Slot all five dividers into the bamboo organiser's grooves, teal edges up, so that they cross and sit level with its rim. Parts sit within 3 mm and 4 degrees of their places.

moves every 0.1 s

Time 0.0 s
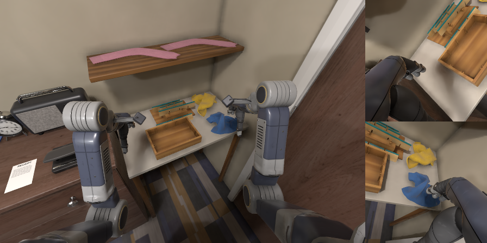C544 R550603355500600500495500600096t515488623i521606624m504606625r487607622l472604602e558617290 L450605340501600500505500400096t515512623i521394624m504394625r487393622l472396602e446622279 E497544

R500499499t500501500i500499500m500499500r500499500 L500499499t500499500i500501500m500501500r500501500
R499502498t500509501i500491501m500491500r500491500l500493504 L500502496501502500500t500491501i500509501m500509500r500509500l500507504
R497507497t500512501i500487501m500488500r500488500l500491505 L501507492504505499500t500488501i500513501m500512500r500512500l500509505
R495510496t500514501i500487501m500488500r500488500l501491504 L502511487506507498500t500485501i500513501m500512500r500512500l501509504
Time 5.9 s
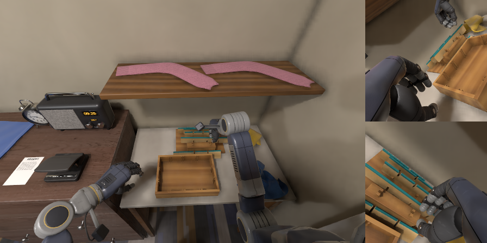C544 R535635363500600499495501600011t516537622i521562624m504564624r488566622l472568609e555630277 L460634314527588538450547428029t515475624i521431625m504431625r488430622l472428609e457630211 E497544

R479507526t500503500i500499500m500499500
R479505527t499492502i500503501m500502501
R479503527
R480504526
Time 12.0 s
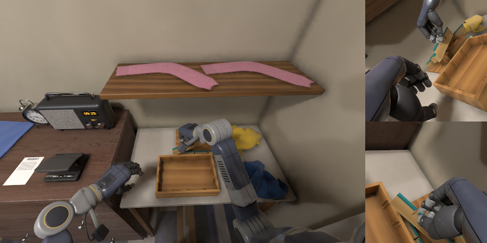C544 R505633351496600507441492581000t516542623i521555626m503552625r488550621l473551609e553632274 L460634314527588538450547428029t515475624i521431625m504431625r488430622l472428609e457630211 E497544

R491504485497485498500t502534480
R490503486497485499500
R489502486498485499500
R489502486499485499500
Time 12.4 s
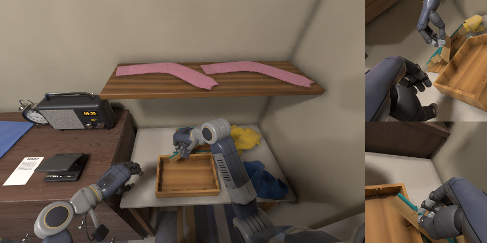C544 R501634344497600503424496565000t516542623i521555626m503552625r488550621l473551609e553631275 L460634314527588538450547428029t515475624i521431625m504431625r488430622l472428609e457630211 E497544

R490503485499485499500
R490504485499485499500t501534480r500498500
R491504486499485499500
R491504487499485499500
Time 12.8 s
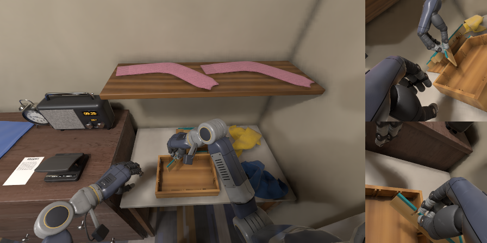C544 R496636338498600501411498546000t516542623i521555626m503553625r487551622l473551609e553631276 L460634314527588538450547428029t515475624i521431625m504431625r488430622l472428609e457630211 E497544

R491504487500485499500m502488494r501496499
R492505487500485499500
R492504487500485499500
R492503487500485500500
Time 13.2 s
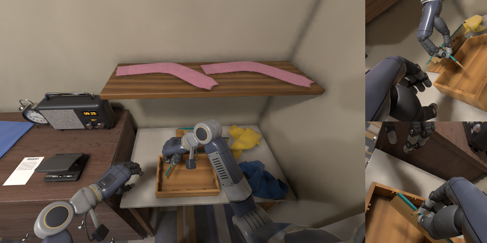C544 R493638333500600501403499524000t516542623i521555626m503552625r488550622l473551609e553630277 L460634314527588538450547428029t515475624i521431625m504431625r488430622l472428609e457630211 E497544

R492504487499485500500
R493505487499485500500
R493505488500485500500
R493505490500486500500t500533481i498474485m502488493r500496498
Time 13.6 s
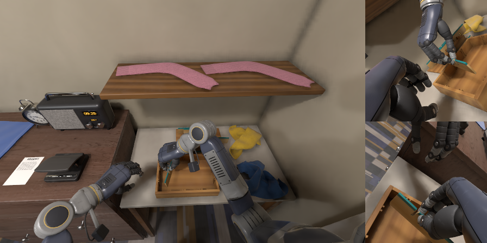C544 R489641328500600500400500501000t516542623i521555626m503552625r488550622l473551609e553630278 L460634314527588538450547428029t515475624i521431625m504431625r488430622l472428609e457630211 E497544

R496503494500491500500
hold
Rm501489494
hold
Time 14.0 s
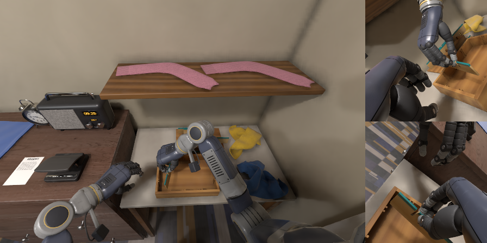C544 R489641327500600500400500496000t516542623i521555625m506552625r487550622l473551609e552629279 L460634314527588538450547428029t515475624i521431625m504431625r488430622l472428609e457630211 E497544

hold
R501501499501497502500m499490495
R502503499501493505500
R502505499501491507500
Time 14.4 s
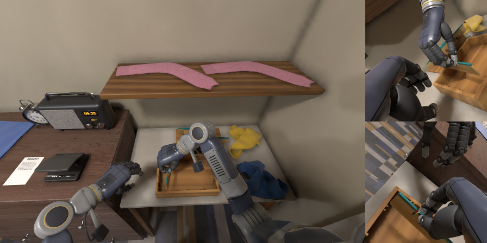C544 R489642327495600501401495489000t516542623i521555625m506553625r487550622l473551609e553630279 L460634314527588538450547428029t515475624i521431625m504431625r488430622l472428609e457630211 E497544

R502506499501490507500
R502505499500490507500
R502503500500492506500
R501501500
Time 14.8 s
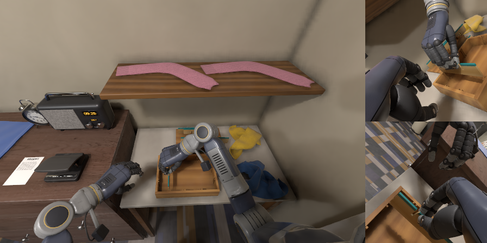C544 R489644327486599500404486476000t516542623i521555625m506553625r487550622l473551609e554630278 L460634314527588538450547428029t515475624i521431625m504431625r488430622l472428609e457630211 E497544

R501500499500499501500
Rt500533481m499489493
hold
hold
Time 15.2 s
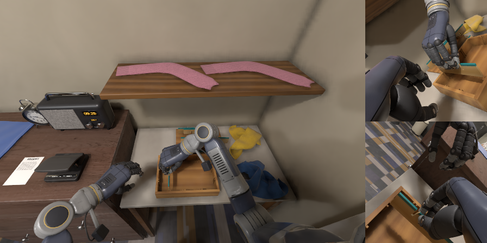C544 R489644327485599500404486476000t515542623i520555625m504552625r487550622l473551609e554630278 L460634314527588538450547428029t515475624i521431625m504431625r488430622l472428609e457630211 E497544

R500500500501500500500
R500501500
R500502499501500500500
R501502499
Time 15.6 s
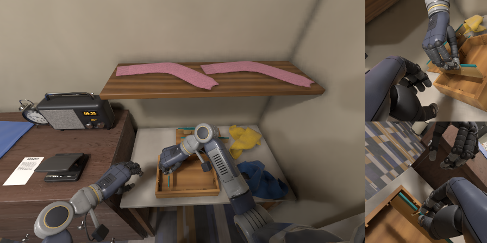C544 R489645327485599501404486476000t515542623i520555625m503552625r487550622l473551609e554630277 L460634314527588538450547428029t515475624i521431625m504431625r488430622l472428609e457630211 E497544

R501502499
R500502499
R500503498t499532482i499473485m502489494r501496498
R500503498
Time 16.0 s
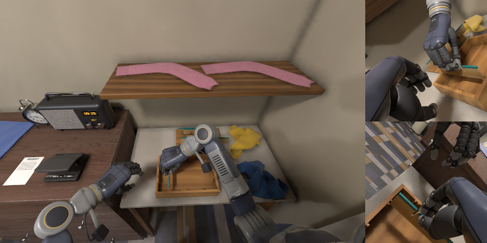C544 R489647327485599501404486476000t515542623i520555625m506553625r487550622l473551609e554631277 L460634314527588538450547428029t515475624i521431625m504431625r488430622l472428609e457630211 E497544

hold
Rm498490494
hold
hold
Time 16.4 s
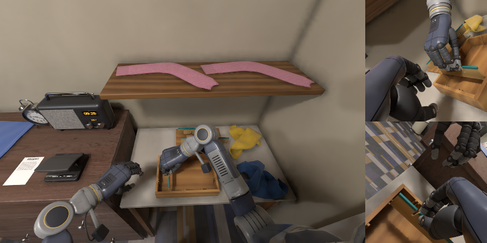C544 R489647327485599501404486476000t515542623i520555625m504553625r487550622l473551609e554631276 L460634314527588538450547428029t515475624i521431625m504431625r488430622l472428609e457630211 E497544

R501502499i499473485m501489494
R501504499499500500500
R501506499
R500508499
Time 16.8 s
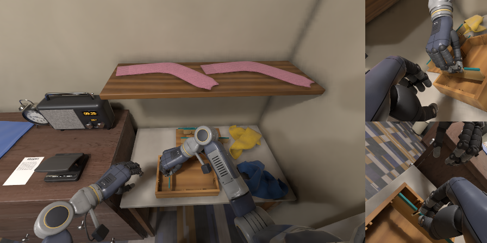C544 R489649327485599500404486476000t515542623i520555625m504553625r487550622l473551609e554631276 L460634314527588538450547428029t515475624i521431625m504431625r488430622l472428609e457630211 E497544

R500509499
R500509499
R500509500
R500509500
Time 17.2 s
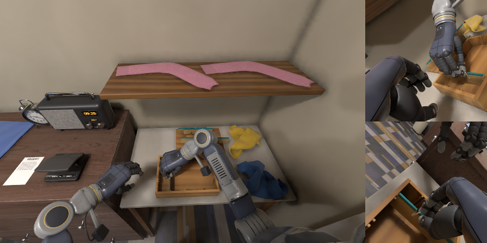C544 R489653327485599500404486476000t515542623i520555625m504553625r487550622l473551609e554632274 L460634314527588538450547428029t515475624i521431625m504431625r488430622l472428609e457630211 E497544

R500508499
R500507499
R500506499
R500504499
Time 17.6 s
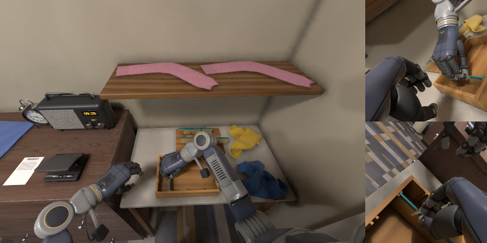C544 R489656327485599500404486476000t515542623i520555625m504553625r487550622l473551609e554632273 L460634314527588538450547428029t515475624i521431625m504431625r488430622l472428609e457630211 E497544

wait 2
Rt499517493i499485494m500494498r500498499
R500501499t500501500i500499500m500499500r500499500
R500501499500500499500t500499500i500501500m500501500r500502500l500502500
Rt500498499i501502499m500503499r500503500l500503500
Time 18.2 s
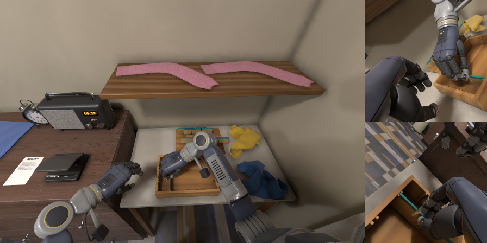C544 R489656327486599500404486476001t515539624i520557626m504554625r487551622l473552609e554632274 L460634314527588538450547428029t515475624i521431625m504431625r488430622l472428609e457630212 E497544

Rt500497499i500504499m500504499r500505500l500505500
Rt500492500i500508500m500509500r500511500l499510500
Rt500485501i500514500m500514500r501515500l500517500
Ri501510500r501511499
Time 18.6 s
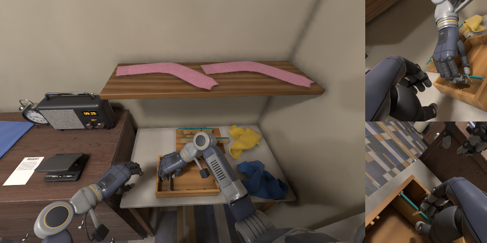C544 R489657327486599500404486476024t515528624i520568625m504566625r487565622l472567609e554632273 L460634314527588538450547428029t515475624i521431625m504431625r488430622l472428609e457630211 E497544

Rt500493501m500507500r500509500l501509500
Rl500504500
hold
hold
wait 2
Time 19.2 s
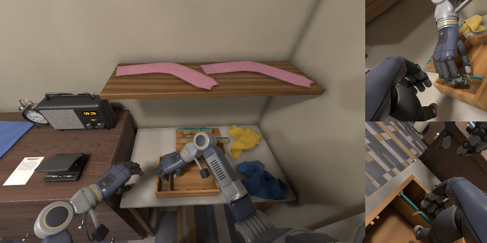C544 R489657327486599500404486476032t515524624i521571625m504570625r487571622l472573609e554632273 L460634314527588538450547428029t515475624i521431625m504431625r488430622l472428609e457630211 E497544

R501493499
R501487498
R500486499
R500488500
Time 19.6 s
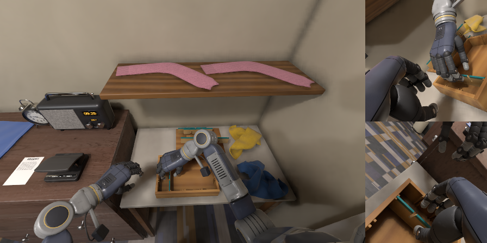C544 R489652327486599500404486476032t515524624i521571625m504570625r487571622l472573609e554632275 L460634314527588538450547428029t515475624i521431625m504431625r488430622l472428609e457630211 E497544

R501489500500501500500
R503489500499503501500
R507488502499507501500
R511488505499511501500
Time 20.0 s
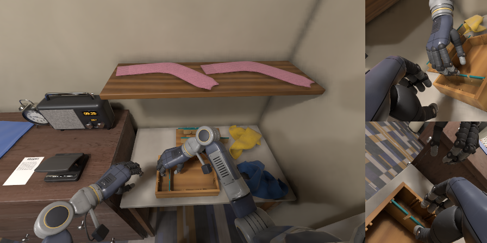C544 R491647328485599500403485481032t515524624i521571625m504570625r487571622l472573609e555631275 L460634314527588538450547428029t515475624i521431625m504431625r488430622l472428609e457630211 E497544

R515489507498515502500
R518490507498517503500
R519492507499518502500
R520495507499518502500
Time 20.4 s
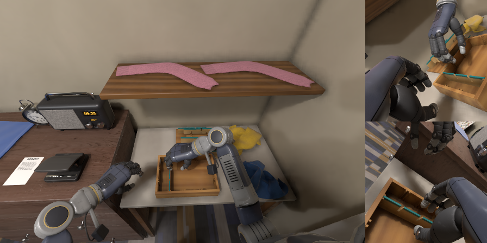C544 R498643331482598502402482506032t515524624i521571625m504570625r487571622l472573609e556633270 L460634314527588538450547428029t515475624i521431625m504431625r488430622l472428609e457630211 E497544

R518496507500517502500
R517497507500516502500
R516499507501515502500
R517500507501514501500
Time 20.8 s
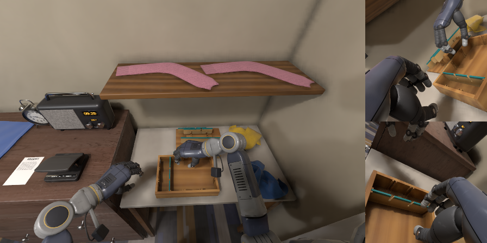C544 R505642335479598507407478530032t515524624i521571625m504570625r487571622l472573609e556635263 L460634314527588538450547428029t515475624i521431625m504431625r488430622l472428609e457630211 E497544

R518500507501514501500
R518499508501515502500
R519499508501515501500
R519500508501515501500
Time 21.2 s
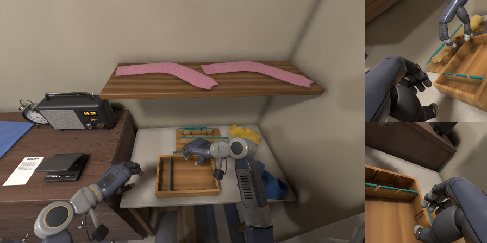C544 R513642339480597513417476550032t515524624i521571625m504570625r487571622l472573609e556636257 L460634314527588538450547428029t515475624i521431625m504431625r488430622l472428609e457630211 E497544

R519500508501515501500
R520501508501515501500
R520500509501515501500
R519499509501515501500
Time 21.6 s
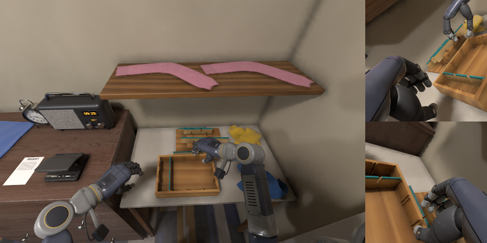C544 R522642343481597518431474568032t515524624i521571625m504570625r487571622l472573609e555637252 L460634314527588538450547428029t515475624i521431625m504431625r488430622l472428609e457630212 E497544

R519499508502514501500
R519500507502514500500
R518501507501514500500
R517502507501514501500
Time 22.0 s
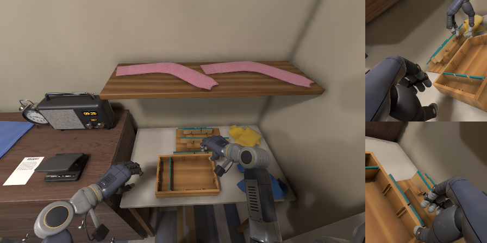C544 R530643347485596524448472580032t515524624i521571625m504570625r487571622l472573609e555637249 L460634314527588538450547428029t515475624i521431625m504431625r488430622l472428609e457630212 E497544

R516502508502514501500
R515501508502514500500
R515501508502514500500
R515502508502513500500
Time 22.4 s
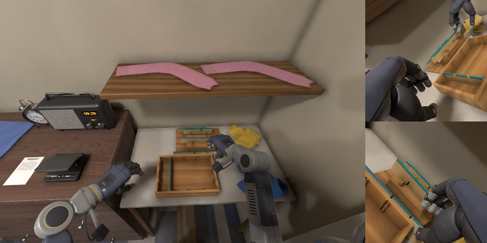C544 R537643352490595529466469589032t515524624i521571625m504570625r487571622l472573609e554637246 L460634314527588538450547428029t515475624i521431625m504431625r488430622l472428609e457630212 E497544

R516504508502513500500
R517505508502514500500
R516507508502513500500
R514508507501511500500
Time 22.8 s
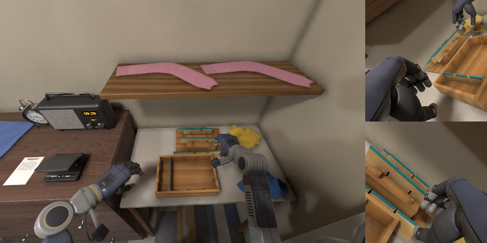C544 R545646356496594533485467593032t515524624i521571625m504570625r487571622l472573609e554637244 L460634314527588538450547428029t515475624i521431625m504431625r488430622l472428609e457630212 E497544

R510508506501509500500
R506507504501506500500
R504508502500504500500
R504509502500503500500
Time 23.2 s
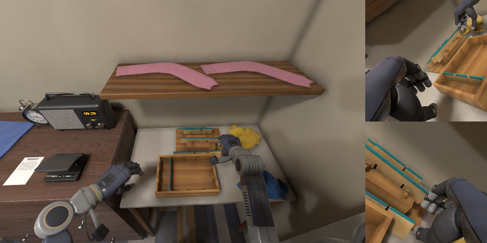C544 R548650358499594534495466594032t515524624i521571625m504570625r487571622l472573609e554637244 L460634314527588538450547428029t515475624i521431625m504431625r488430622l472428609e457630212 E497544

R502506501
hold
hold
R499503500
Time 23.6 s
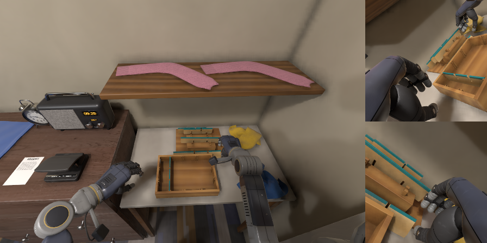C544 R549651359499594534496466594032t515524624i521571625m504570625r487571622l472573609e554637244 L460634314527588538450547428029t515475624i521431625m504431625r488430622l472428609e457630212 E497544

R499507501
R499510501
R499511501
R499511501
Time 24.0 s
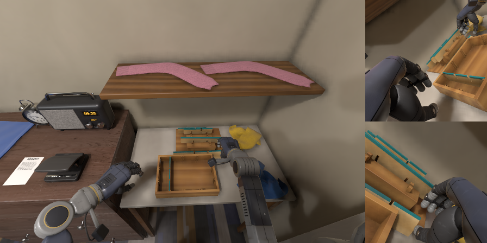C544 R548656360499594534496466594032t515524624i521571625m504570625r487571622l472573609e554637243 L460634314527588538450547428029t515475624i521431625m504431625r488430622l472428609e457630212 E497544

R499510500
R499509500
R500508500
R500507499
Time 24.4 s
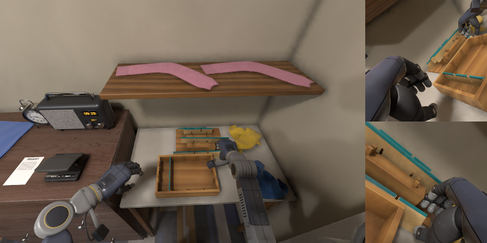C544 R548660360499594534496466594032t515524624i521571625m504570625r487571622l472573609e554637243 L460634314527588538450547428029t515475624i521431625m504431625r488430622l472428609e457630212 E497544

R500506499
R500503499
hold
hold
R501499498
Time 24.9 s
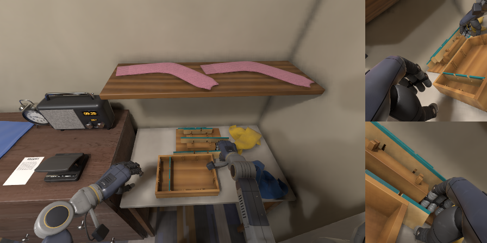C544 R548662360499594534496466594032t515524624i521571625m504570625r487571622l472573609e554637242 L460634314527588538450547428029t515475624i521431625m504431625r488430622l472428609e457630212 E497544

R501499497
R500498496
R499497495
R500497495
